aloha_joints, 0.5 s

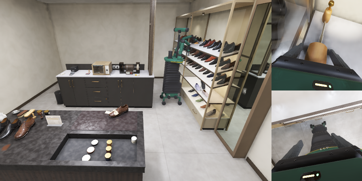R joints -14 0 27 114 0 66 42, 312 24 1381, 0 0 -100, 0 -100 0, 110. L joints 24 14 15 61 3 56 -8, 648 297 1669, 77 4 -64, 6 -100 0, 101. Torso joints 927. Base. Camera -991 -3576 2045, -1 91 -43, 100 1 0
[0.416, 0.238, 0.266, 1.069, 0.046, 0.969, -0.139, 0.92, -0.252, 0.002, 0.472, 1.992, -0.002, 1.149, 0.725, 1.00, 0.927, 0.000, 0.000, 0.000]

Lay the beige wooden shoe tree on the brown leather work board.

[0.415, 0.237, 0.265, 1.071, 0.046, 0.973, -0.137, 0.57, -0.251, 0.002, 0.472, 1.992, -0.001, 1.149, 0.724, 1.00, 0.927, 0.000, 0.000, 0.000]
